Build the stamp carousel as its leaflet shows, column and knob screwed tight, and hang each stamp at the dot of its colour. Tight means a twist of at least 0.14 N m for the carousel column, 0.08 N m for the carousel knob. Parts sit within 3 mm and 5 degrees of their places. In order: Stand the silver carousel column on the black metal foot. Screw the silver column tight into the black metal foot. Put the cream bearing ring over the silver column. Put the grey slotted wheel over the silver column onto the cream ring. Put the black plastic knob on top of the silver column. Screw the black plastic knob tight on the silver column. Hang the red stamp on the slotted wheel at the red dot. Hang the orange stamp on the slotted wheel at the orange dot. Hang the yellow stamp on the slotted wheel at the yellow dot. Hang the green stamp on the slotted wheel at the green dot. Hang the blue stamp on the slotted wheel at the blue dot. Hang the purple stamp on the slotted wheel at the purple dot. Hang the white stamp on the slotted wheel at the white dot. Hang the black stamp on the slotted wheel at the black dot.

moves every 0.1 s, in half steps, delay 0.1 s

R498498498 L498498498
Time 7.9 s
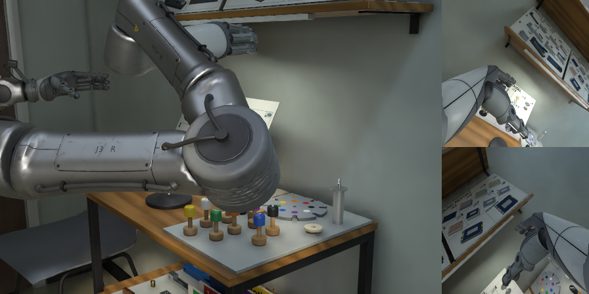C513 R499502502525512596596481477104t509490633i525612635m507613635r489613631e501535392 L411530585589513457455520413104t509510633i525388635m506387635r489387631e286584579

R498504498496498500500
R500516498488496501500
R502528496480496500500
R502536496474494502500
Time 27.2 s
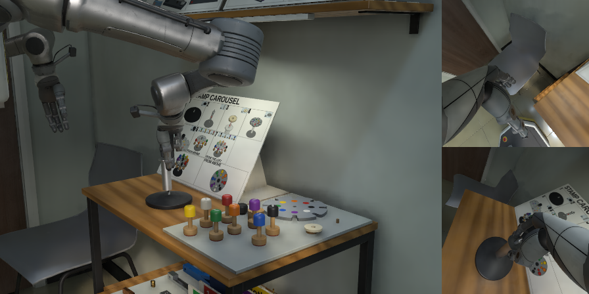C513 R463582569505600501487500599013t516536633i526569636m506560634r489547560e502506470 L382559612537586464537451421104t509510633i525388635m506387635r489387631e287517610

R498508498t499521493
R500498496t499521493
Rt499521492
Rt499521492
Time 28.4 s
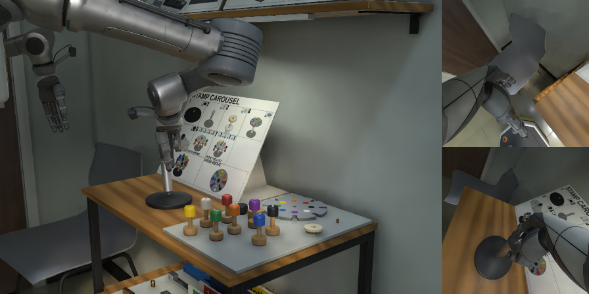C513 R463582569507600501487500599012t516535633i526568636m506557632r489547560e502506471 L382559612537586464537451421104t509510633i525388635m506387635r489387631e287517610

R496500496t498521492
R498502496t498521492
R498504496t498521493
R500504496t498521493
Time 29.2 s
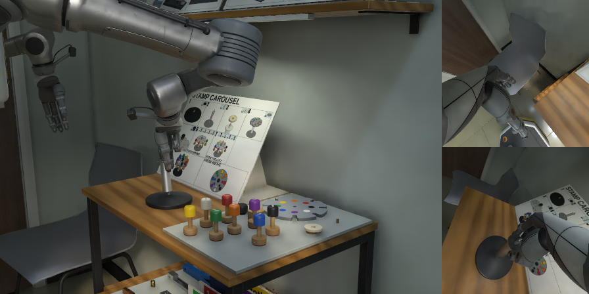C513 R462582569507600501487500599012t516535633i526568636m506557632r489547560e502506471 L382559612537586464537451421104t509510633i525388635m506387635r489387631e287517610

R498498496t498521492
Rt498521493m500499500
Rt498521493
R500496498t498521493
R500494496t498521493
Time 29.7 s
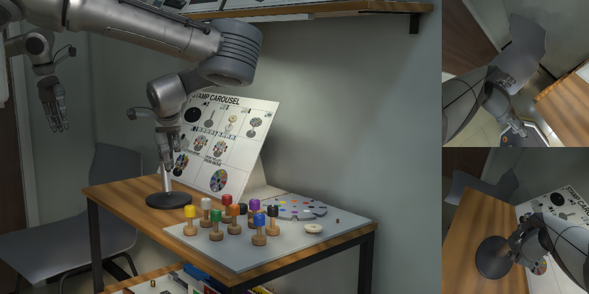C513 R462582569507600501487500599012t516535633i526568636m506557632r489547560e502506471 L382559612537586464537451421104t509510633i525388635m506387635r489387631e287517610

Rt498521492
R502496498t498521492m500501500
R502498498t498521492
R500500498t498521493i496479492
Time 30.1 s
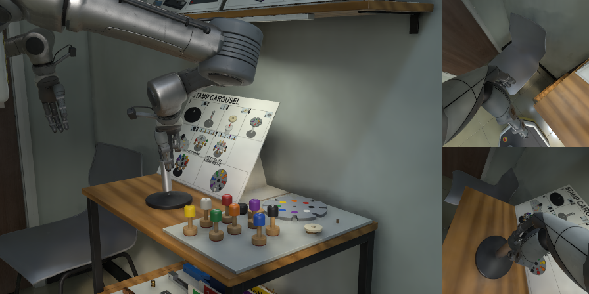C513 R463582569507600501487500599012t516535633i526568636m506557632r489547560e502506470 L382559612537586464537451421104t509510633i525388635m506387635r489387631e287517610

R500504498t498521493
R500504498t498521493
R498498498t498521493
R498498496t498521493
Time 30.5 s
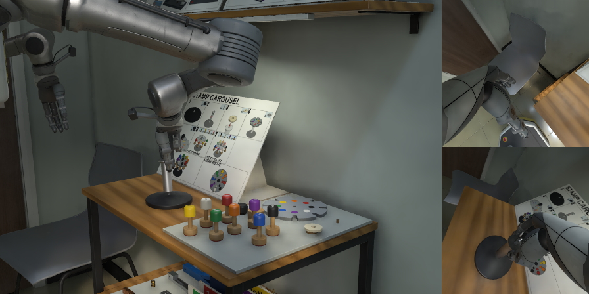C513 R463582569507600501487500599012t516535633i526568636m506558632r489547560e502506471 L382559612537586464537451421104t509510633i525388635m506387635r489387631e287517610

Rt498521493
Rt497521493
Rt497521493
Rt497521493m500500501
R500498498t497521493
Rt497521493
R498500498t497521492
Rt497521492
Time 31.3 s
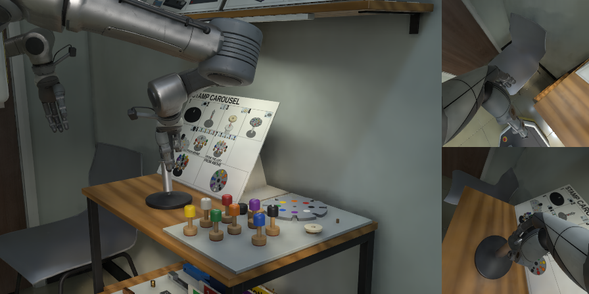C513 R463582569507600501487500599012t516535634i526568636m506558633r489547560e502506471 L382559612537586464537451421104t509510633i525388635m506387635r489387631e287517610

R498500496t497521493
Rt497521493
R501502494t497521493
R503502494t497521493
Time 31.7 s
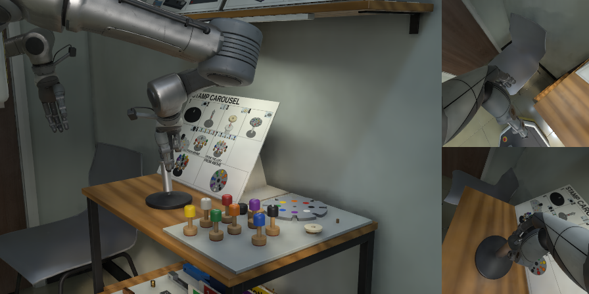C513 R463582569507600501487500599012t516535633i526568636m506558633r489547560e502506471 L382559612537586464537451421104t509510633i525388635m506387635r489387631e287517610

R504500496t497521493
R502500498t497521493
R500500500t497521493
R498500502t497521493
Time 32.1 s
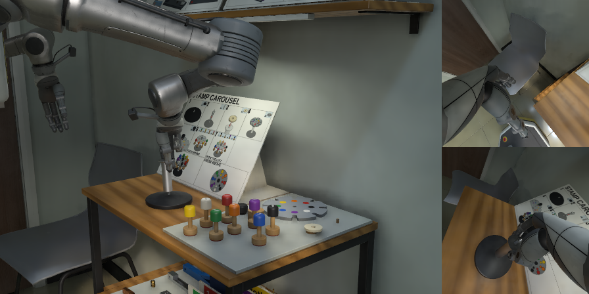C513 R463582569507600501487500599012t516535633i526568636m506558633r489547560e502506470 L382559612537586464537451421104t509510633i525388635m506387635r489387631e287517610

R496502500t497521493
R494500497t497521492
R497500494t497521492
R499500494t497521493
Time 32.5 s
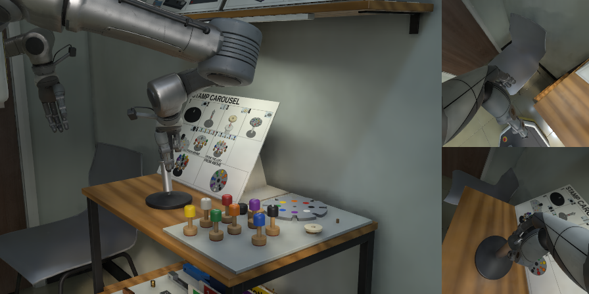C513 R462582569507600501487500599012t516535633i526568636m506558633r489547560e502506471 L382559612537586464537451421104t509510633i525388635m506387635r489387631e287517610

R501500494t496521493
R503500494t496521493
R504500496t496521493
R502500498t496521493
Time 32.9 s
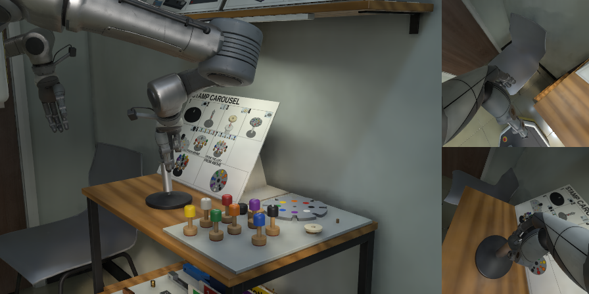C513 R463582569507600501487500599012t516535633i526568636m506558633r489547560e502506470 L382559612537586464537451421104t509510633i525388635m506387635r489387631e287517610

R500500500t496521493
Rt496521493
R498500498t496521492
Rt496521492m500501500
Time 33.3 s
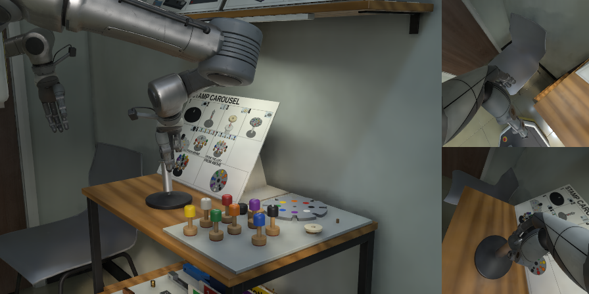C513 R463582569507600501487500599012t516535633i526568636m506558633r489547560e502506470 L382559612537586464537451421104t509510633i525388635m506387635r489387631e287517610

Rt496521493
Rt496520493
Rt496520493
R498500498t496520493
Rt496520493
R496500498t496520493
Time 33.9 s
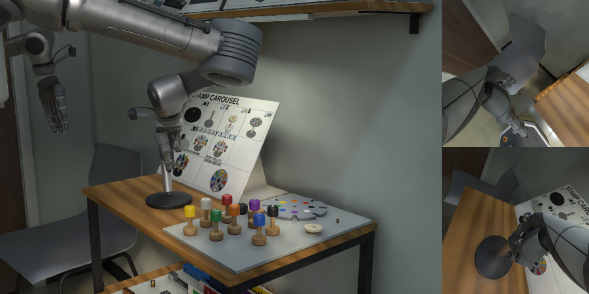C513 R463582569507600501487500599012t516535633i526568636m506559633r489547560e502506471 L382559612537586464537451421104t509510633i525388635m506387635r489387631e287517610

R496500496t496520493
R497500494t496520493
R499500494t496520493
R503500492t495520493
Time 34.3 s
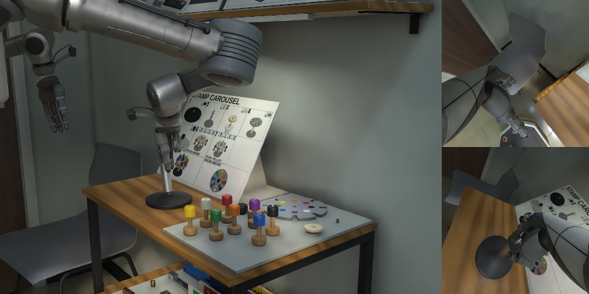C513 R462582569507600501487500599012t516535633i526568636m506559633r489547560e502506470 L382559612537586464537451421104t509510633i525388635m506387635r489387631e287517610

R505500494t495520493
R506500497t495520493
R506500501t495520493
R504500502t496520493i497481493m500495497
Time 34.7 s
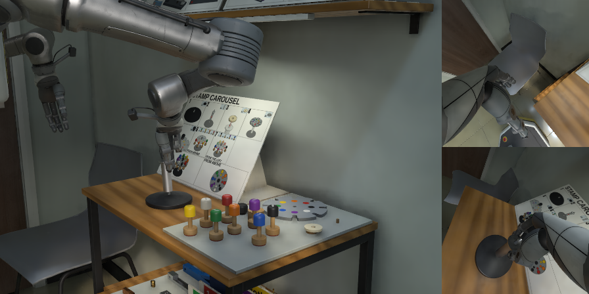C513 R463582568507600501487500599012t516535633i526568636m506559633r489547560e502506470 L382559612537586464537451421104t509510633i525388635m506387635r489387631e287517610

R500500504t496520493
R496500504t496520493i497480493m500497498
R494500501t496520493
R492500499t496520493m500500501
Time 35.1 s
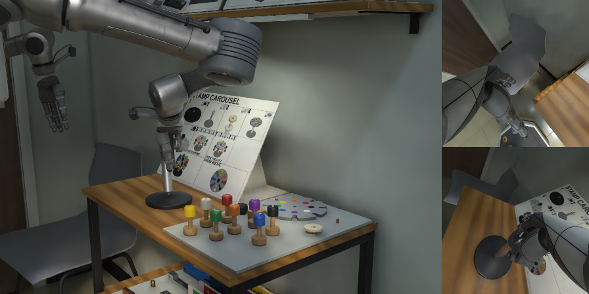C513 R463582569507600501487500599011t516535633i527568636m506556631r489547560e502506471 L382559612537586464537451421104t509510633i525388635m506387635r489387631e287517610

R492500497t496520493
R495500493t496520493
R497500492t496520493
R501498492t496520493m500500499
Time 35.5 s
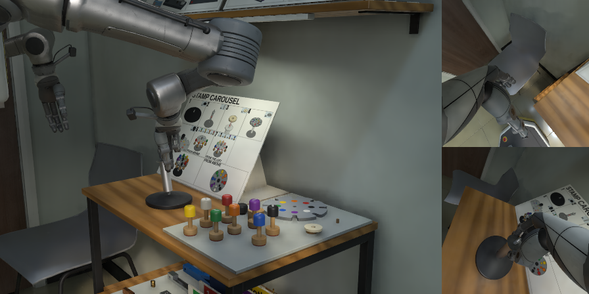C513 R462582569507600501487500599011t516535633i527568636m506556632r489547560e502506471 L382559612537586464537451421104t509510633i525388635m506387635r489387631e287517610

R503500492t496520493
R505500494t496520493i496480492
R504500496t496520493
R506500501t496520493
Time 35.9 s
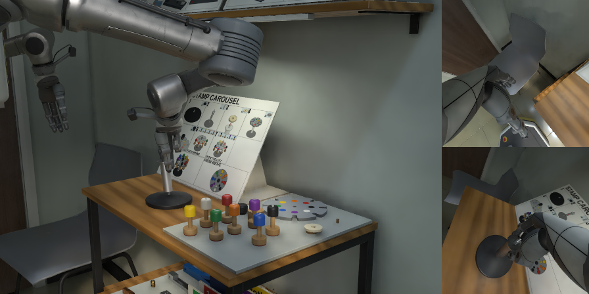C513 R463582568507600501487500599011t516535633i527568636m506556631r489547560e502506470 L382559612537586464537451421104t509510633i525388635m506387635r489387631e287517610

R504500502t496520493
R500500504t497520493i496482493m500498499
R496500502t497520493
R494500499t496520493i495481493m500499500
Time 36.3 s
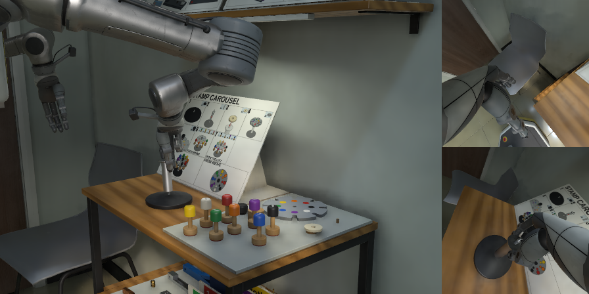C513 R463582569507600501487500599010t516535633i528567636m506556631r489547560e502506471 L382559612537586464537451421104t509510633i525388635m506387635r489387631e287517610

Rt496520493
R496500496t496520493
Rt496520493
Rt496520493
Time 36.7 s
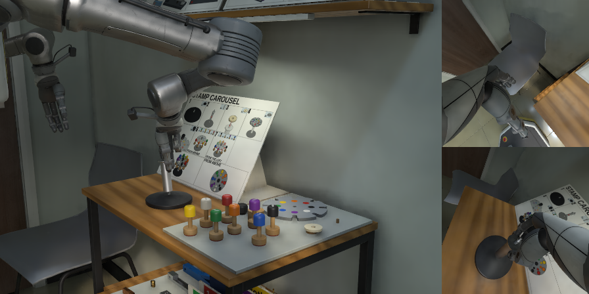C513 R463582569507600501487500599010t516535633i526568636m506555631r489547560e502506471 L382559612537586464537451421104t509510633i525388635m506387635r489387631e287517610

Rt496520493
Rt496520493
Rt496520493
Rt496520493
R500500498t496520493
R500498498t496520493
R498496498t496520493
R498496500t496520493
R500494498t496520493
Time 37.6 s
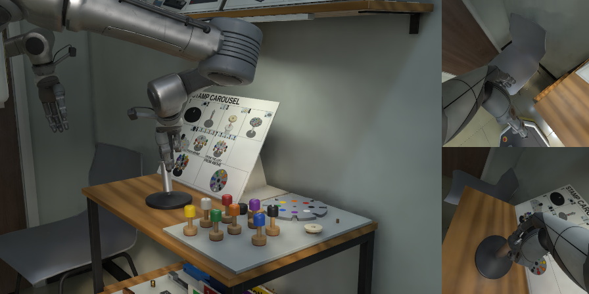C513 R463582569507600501487500599010t516535633i526568636m506555631r489547560e502506471 L382559612537586464537451421104t509510633i525388635m506387635r489387631e287517610

Rt496520493
R500498496t495520493
R500500496t495520493
R500502496t495520493
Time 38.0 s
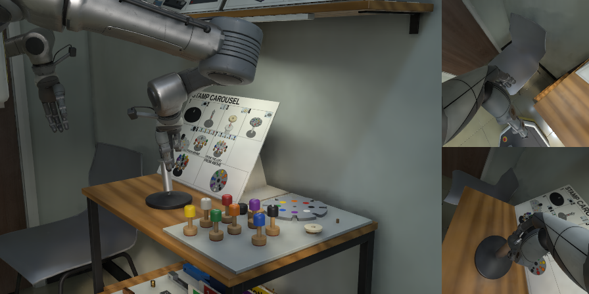C513 R463582569507600501487500599011t516535633i526568636m506555631r489547560e502506471 L382559612537586464537451421104t509510633i525388635m506387635r489387631e287517610

R500502498t495520493
R498504498t495519493
R498504496t495519493
R498500496t495519493
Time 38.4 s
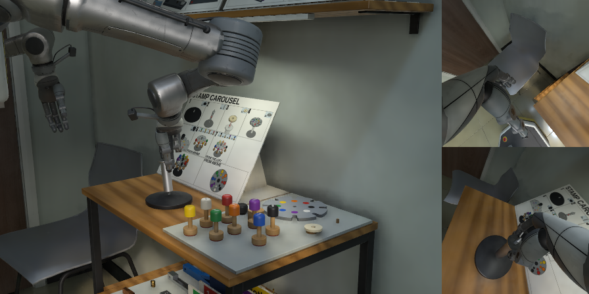C513 R463582569507600501487500599010t516535633i526568636m506555631r489547560e502506471 L382559612537586464537451421104t509510633i525388635m506387635r489387631e287517610

R497498494t495519494
R496500496t495519494
R498498498t495519494
R498496500t495520493
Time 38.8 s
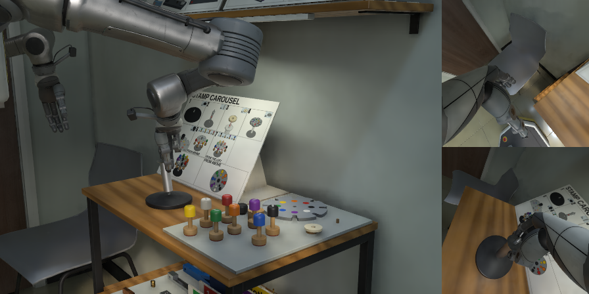C513 R462582569507600501487500599011t516535633i526568636m506555631r489547560e502506470 L382559612537586464537451421104t509510633i525388635m506387635r489387631e287517610

R496498500t495520493
R498496500t495521493i497479492m500498499
R500494500t495521493
R502496500t495521493
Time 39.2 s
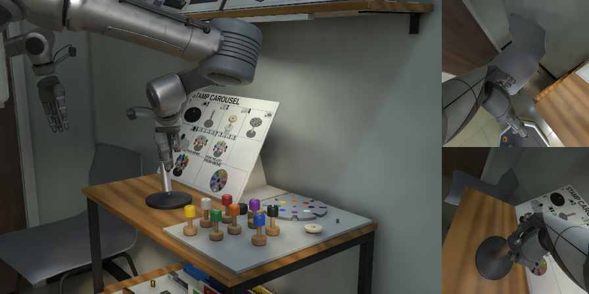C513 R462582569507600501487500599010t516535633i526568636m506554631r489547560e502506471 L382559612537586464537451421104t509510633i525388635m506387635r489387631e287517610

R500500498t495521493m500499500
R500502496t495521493
R500502496t495521493
R500502498t495521493
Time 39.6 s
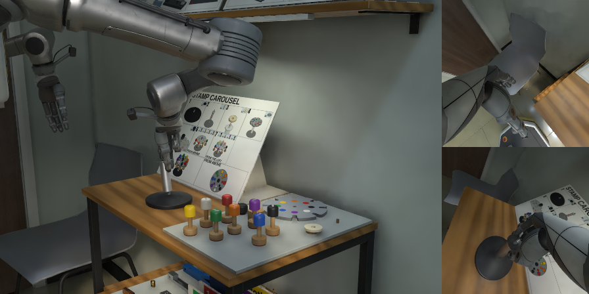C513 R462582569507600501487500599009t516535633i527568636m506553631r489547560e502506471 L382559612537586464537451421104t509510633i525388635m506387635r489387631e287517610

R500502496t495521493i495479492
Rt495521493
R500500496t495521493
R502498498t495521493i497478492
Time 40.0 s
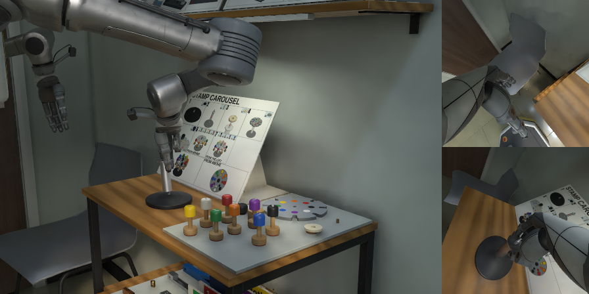C513 R462583569507600501487500599009t516535633i525568636m506553631r489547560e502506471 L382559612537586464537451421104t509510633i525388635m506387635r489387631e287517610

R504498496t494521493
R505496494t494520493
R501496494t494521493
R498498498t494521493
